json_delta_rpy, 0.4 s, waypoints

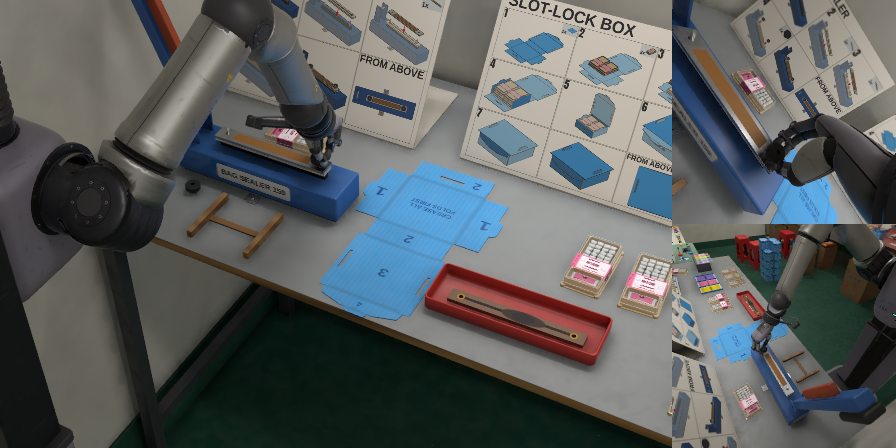R 543 -172 93, -1 1 -100, 98 18 -1, 10, tips 2 30 101, 21 54 105, 4 51 103, -8 36 47. Camera -685 -938 1239, 64 39 -67, 49 -87 -3

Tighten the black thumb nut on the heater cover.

{"arm": {"position": {"x": -0.7, "y": 1.4, "z": 2.3}, "rotation": {"roll": -0.6, "pitch": -0.7, "yaw": -25.7}, "grip": 0.01, "thumb": {"thumb_x": 13.3, "thumb_y": 24.6, "thumb_z": -9.3}, "index": {"index_x": -2.9, "index_y": -15.8, "index_z": -4.8}, "middle": {"middle_x": -0.2, "middle_y": -11.6, "middle_z": -3.9}, "ring": {"ring_x": 0.0, "ring_y": -0.7, "ring_z": 0.7}}}
